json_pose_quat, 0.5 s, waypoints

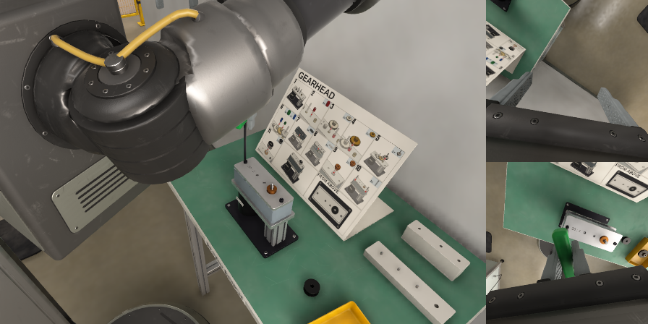R 420 -138 1111, 2 1 -100, 15 -99 0, 17. L 582 188 1257, 0 0 -100, 0 100 0, 110. Base. Camera -92 -473 1554, 61 41 -68, 55 -83 0
{"right": {"position": [0.420, -0.138, 1.111], "rotation": [0.003, -0.997, -0.076, -0.009], "gripper": 0.017}, "left": {"position": [0.582, 0.188, 1.257], "rotation": [0.000, 0.000, -1.000, 0.000], "gripper": 0.110}, "base": [0.000, 0.000, 0.000]}

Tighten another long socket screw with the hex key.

{"right": {"position": [0.420, -0.138, 1.109], "rotation": [0.002, -1.000, 0.023, -0.010], "gripper": 0.000}, "left": {"position": [0.582, 0.188, 1.256]}}
